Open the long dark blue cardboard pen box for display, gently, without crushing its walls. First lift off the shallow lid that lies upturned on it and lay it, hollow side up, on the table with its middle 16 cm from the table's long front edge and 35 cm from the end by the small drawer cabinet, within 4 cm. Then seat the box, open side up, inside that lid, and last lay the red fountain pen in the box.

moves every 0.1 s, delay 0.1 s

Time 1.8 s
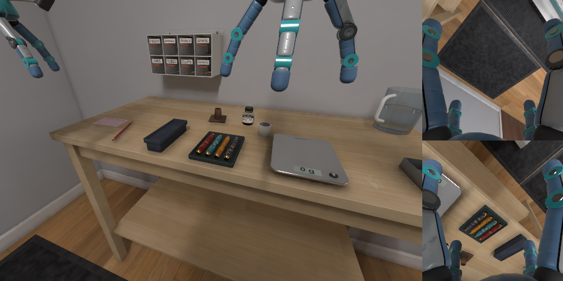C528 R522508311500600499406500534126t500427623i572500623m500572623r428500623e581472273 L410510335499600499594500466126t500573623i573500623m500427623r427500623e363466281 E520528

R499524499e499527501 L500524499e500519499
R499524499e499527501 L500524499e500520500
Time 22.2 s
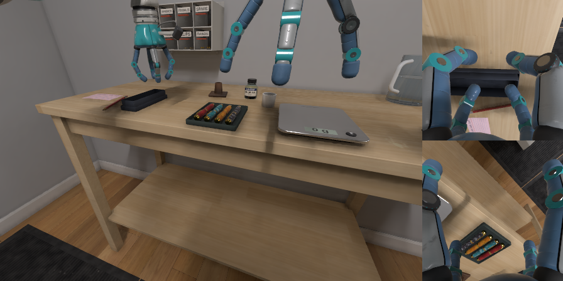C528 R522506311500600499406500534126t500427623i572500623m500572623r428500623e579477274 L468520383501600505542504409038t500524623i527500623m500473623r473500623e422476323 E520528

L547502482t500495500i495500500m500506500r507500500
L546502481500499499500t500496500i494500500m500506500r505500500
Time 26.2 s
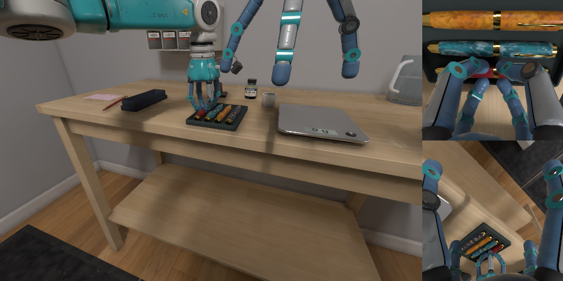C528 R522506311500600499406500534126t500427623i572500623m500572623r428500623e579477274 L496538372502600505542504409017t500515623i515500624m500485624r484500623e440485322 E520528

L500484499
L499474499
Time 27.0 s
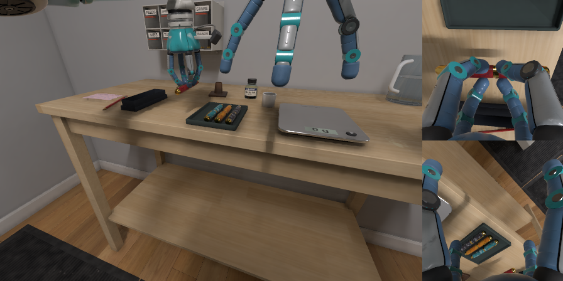C528 R522505311500600499406500534126t500427623i572500623m500572623r428500623e579477274 L476521383504599510542508409017t500515623i515500624m500485624r484500624e426478323 E520528

L450503524503500499500
L450502524504500499500
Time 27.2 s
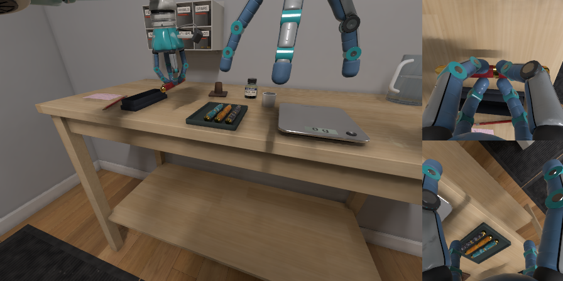C528 R522505311500600499406500534126t500427623i572500623m500572623r428500623e579477274 L467522387504599512542509410017t500515623i515500624m500485624r484500624e421477323 E520528

L453503523504500499500
L455506522503500499500
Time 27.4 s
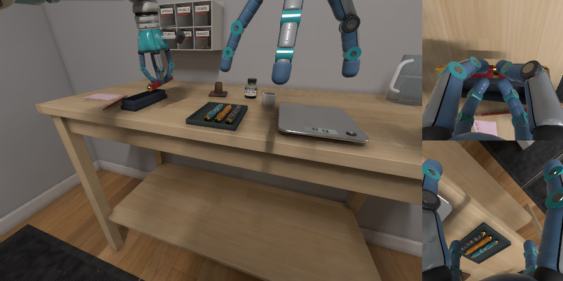C528 R522505311500600499406500534126t500427623i572500623m500572623r428500623e579477274 L457522392505599514542511410017t500515623i515500624m500485624r484500624e417477322 E520528

L465511517503500499500
L477517510503500499500
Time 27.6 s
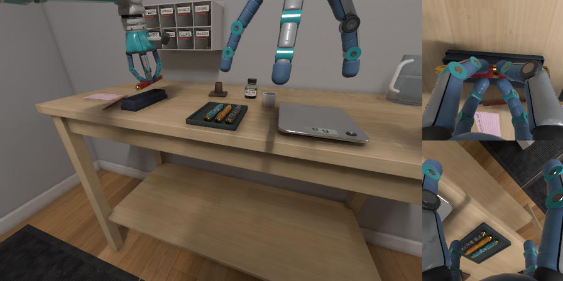C528 R522506311500600499406500534126t500427623i572500623m500572623r428500623e579477274 L447523397506598516542512410017t500515623i515500624m500485624r484500624e416477322 E520528

L488514505
L495507501501500500500
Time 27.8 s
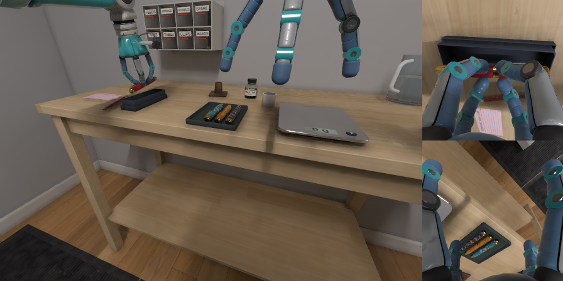C528 R522506311500600499406500534126t500427623i572500623m500572623r428500623e579477274 L443527399507598518542513410017t500515623i515500624m500485624r484500624e415478321 E520528

hold
hold
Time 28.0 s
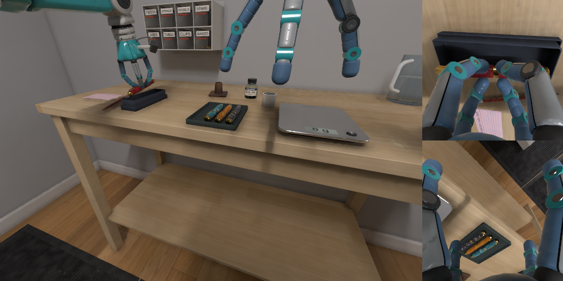C528 R522506311500600499406500534126t500427623i572500623m500572623r428500623e579477274 L443527399507598518542514410017t500515623i515500624m500485624r484500624e415479321 E520528

hold
hold
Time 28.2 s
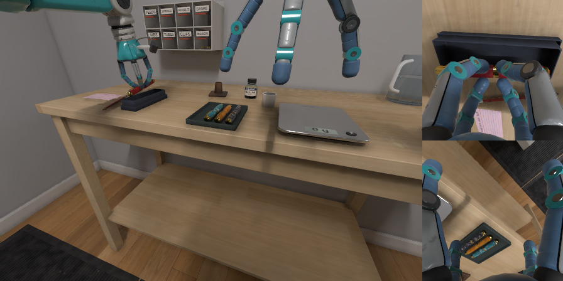C528 R522506311500600499406500534126t500427623i572500623m500572623r428500623e579477274 L443527399507598518542514410017t500515623i515500624m500485624r484500624e415479321 E520528

L500502499
L500503499
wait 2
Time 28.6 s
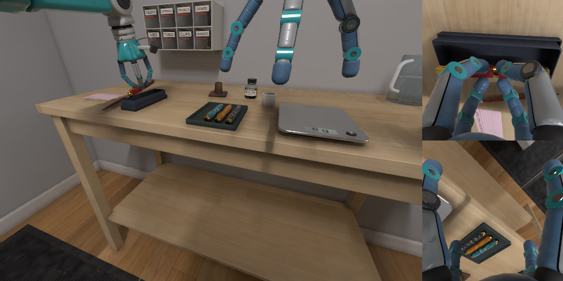C528 R522506311500600499406500534126t500427623i572500623m500572623r428500623e579477274 L443527399507598518542514410017t500515623i515500624m500485624r484500624e415479321 E520528

L500502499
hold
L500505499
L501512499
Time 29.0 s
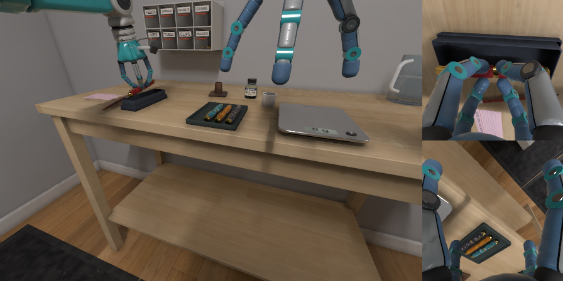C528 R522506311500600499406500534126t500427623i572500623m500572623r428500623e579477274 L443528399507598518542514410017t500515623i515500624m500485624r484500624e415479321 E520528

L501517500
L500516500
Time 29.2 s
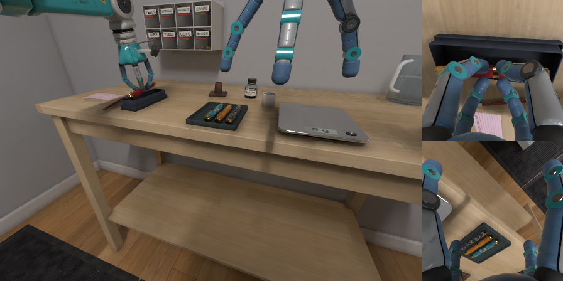C528 R522506311500600499406500534126t500427623i572500623m500572623r428500623e579477274 L444531400507598518542514410017t500515623i515500624m500485624r484500624e415481321 E520528

L500513499
L500510499
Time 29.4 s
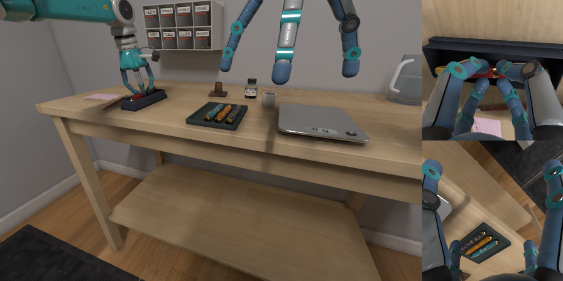C528 R522506311500600499406500534126t500427623i572500623m500572623r428500623e579477274 L444534399507598518542514410017t500515623i515500624m500485624r484500624e415482321 E520528

L500507499
L499504499
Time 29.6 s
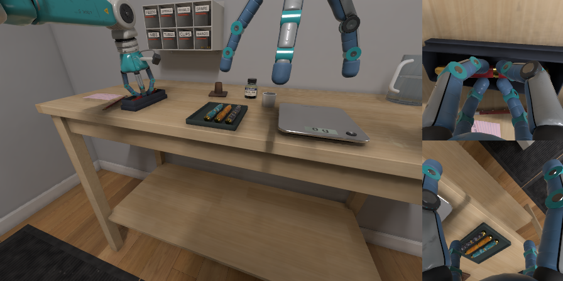C528 R522506311500600499406500534126t500427623i572500623m500572623r428500623e579477274 L444535400507598518542514410017t500515623i515500624m500485624r484500624e416482321 E520528

L499503499
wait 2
Lt500492496m500512494
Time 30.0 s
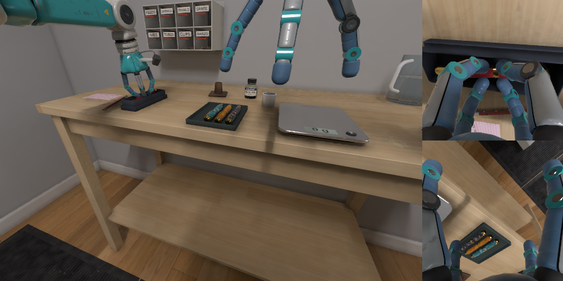C528 R522506311500600499406500534126t500427623i572500623m500572623r428500623e579477274 L444535400507598518542514410017t500515623i515500624m500485624r484500624e416482321 E520528

L500501500t500495497i492500495m500508496r509500496
Lt500500499i499500498m500501498r502500498
L500501499t500503500i503500500m500498500r499500500
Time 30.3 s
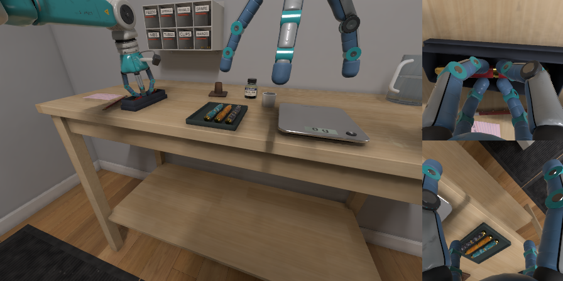C528 R522506311500600499406500534126t500427623i572500623m500572623r428500623e579477274 L444535400507598518542514410018t500515623i515500623m500484623r484500623e416482321 E520528

L500500499t500503500i503500500m500497500r498500500
L499499499t500503500
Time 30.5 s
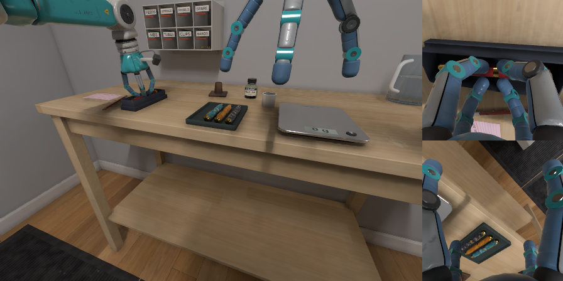C528 R522506311500600499406500534126t500427623i572500623m500572623r428500623e579477274 L444534400507598518542514410021t500517623i517500623m500483623r483500623e416482321 E520528

L500495499t500501500m500498500
L500490499
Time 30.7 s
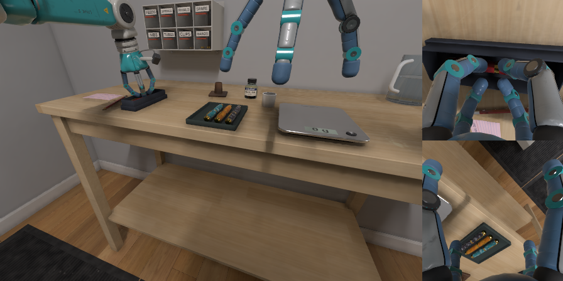C528 R522506311500600499406500534126t500427623i572500623m500572623r428500623e579477274 L444533399507598518542514410023t500518623i518500623m500482623r482500623e415482321 E520528

L500483499
L500479499
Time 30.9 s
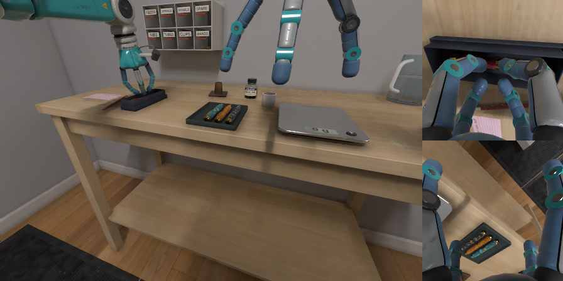C528 R522506311500600499406500534126t500427623i572500623m500572623r428500623e579477274 L444530400507598518542514410023t500518623i518500623m500482623r482500623e415480321 E520528

L500487499
L500497499
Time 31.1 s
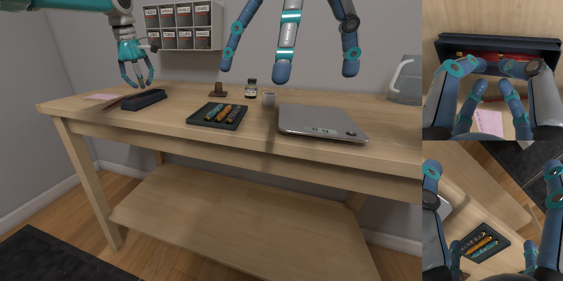C528 R522506311500600499406500534126t500427623i572500623m500572623r428500623e579477274 L444526400507598519542514410023t500518623i518500623m500482623r482500623e415478322 E520528

hold
hold
L498490497t500504500i504500500m500496500r496500500
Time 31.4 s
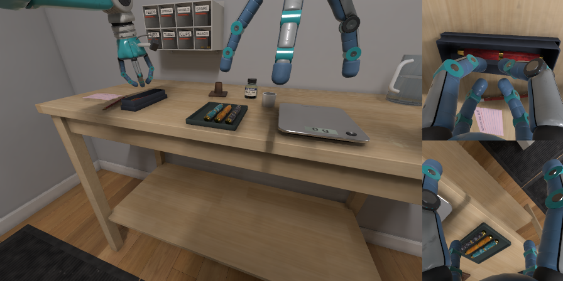C528 R522506311500600499406500534126t500427623i572500623m500572623r428500623e579477274 L444526399507598518542514410023t500518623i518500623m500482623r482500623e415478321 E520528

L497477492t500513500i512500500m500488500r488500500
L494471483498500501500t500520500i520500500m500480500r480500500
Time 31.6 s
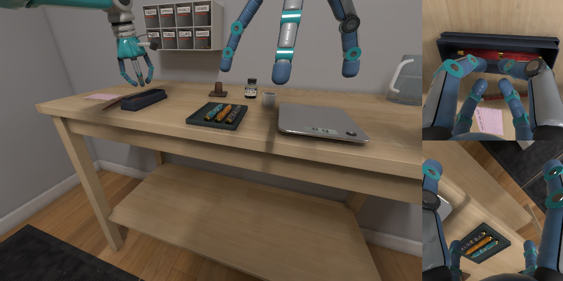C528 R522506311500600499406500534126t500427623i572500623m500572623r428500623e579477274 L443522399507598519542514410026t500520623i519500623m500480623r480500623e412475321 E520528

L491473474496500501500t500525500i526500500m500474500r474500500
L489476470495500502500t500527500i529500500m500471500r471500500
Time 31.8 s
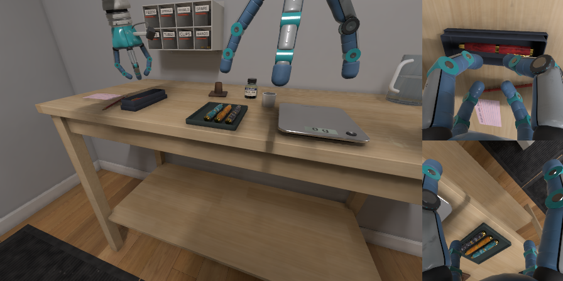C528 R522506311500600499406500534126t500427623i572500623m500572623r428500623e579477274 L442516394506598516542513410050t500532623i530500624m500469623r469500624e407473319 E520528

L488483469493500502500t500525500i527500500m500473500r473500500
L490488473492499502500i519500499r481500499
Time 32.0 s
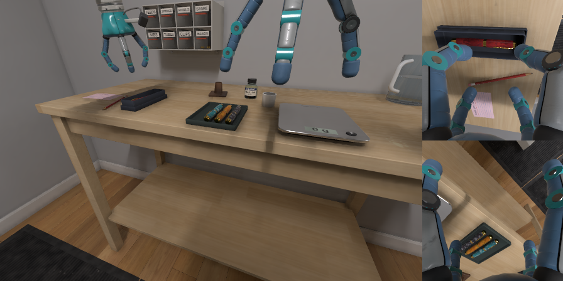C528 R522506311500600499406500534126t500427623i572500623m500572623r428500623e579477274 L439511388504599513542510410083t500549624i547500624m500453624r453500624e402471318 E520528

L493492479493499502500
L497496488
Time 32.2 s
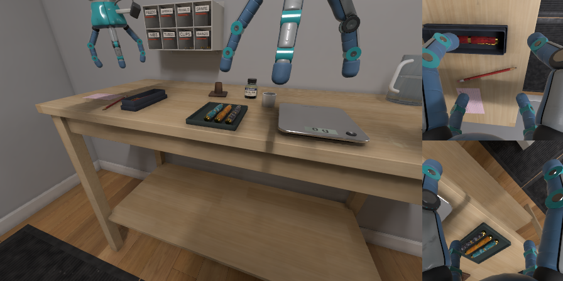C528 R522506311500600499406500534126t500427623i572500623m500572623r428500623e579477274 L437508382503600507542505410105t500560624i559500624m500441624r441500624e400470317 E520528

hold
hold
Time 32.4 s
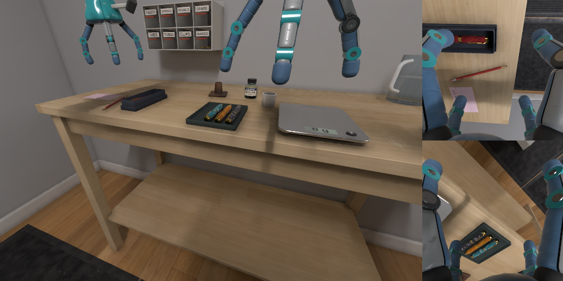C528 R522506311500600499406500534126t500427623i572500623m500572623r428500623e579477274 L437507380502600505542504410108t500561623i561500623m500439624r439500623e399469316 E520528

hold
hold
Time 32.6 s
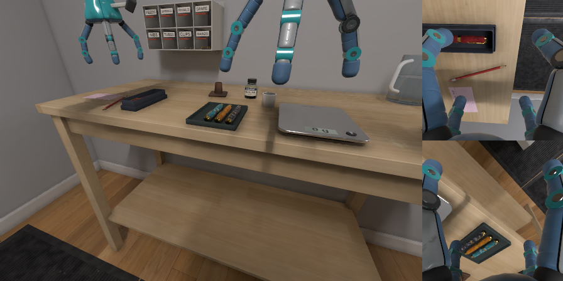C528 R522506311500600499406500534126t500427623i572500623m500572623r428500623e579477274 L437507380502600505542504410109t500561623i561500623m500439624r439500623e399469316 E520528

hold
hold
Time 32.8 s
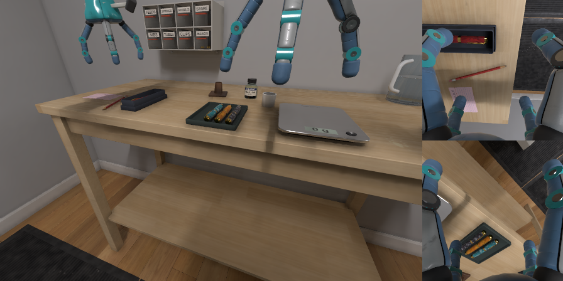C528 R522506311500600499406500534126t500427623i572500623m500572623r428500623e579477274 L437507380502600505542504410109t500561623i561500623m500439624r439500623e400469316 E520528

hold
hold
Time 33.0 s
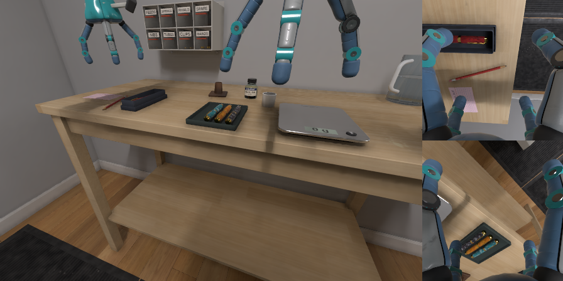C528 R522506311500600499406500534126t500427623i572500623m500572623r428500623e579477274 L437507380502600505542504410109t500561623i561500623m500439624r439500623e400469316 E520528

hold
hold
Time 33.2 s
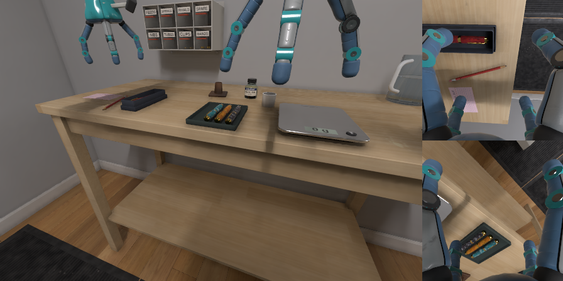C528 R522506311500600499406500534126t500427623i572500623m500572623r428500623e579477274 L437507380502600505542504410109t500561623i561500623m500439624r439500623e400469316 E520528

hold
hold
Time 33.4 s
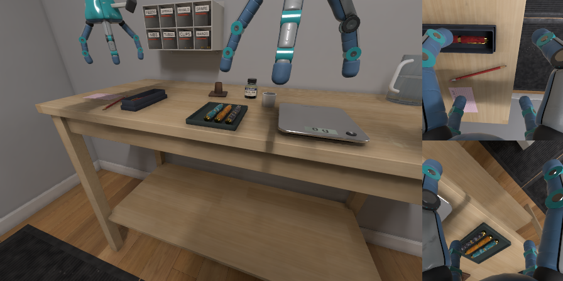C528 R522506311500600499406500534126t500427623i572500623m500572623r428500623e579477274 L437507380502600505542504410109t500561623i561500623m500439624r439500623e400469316 E520528

done
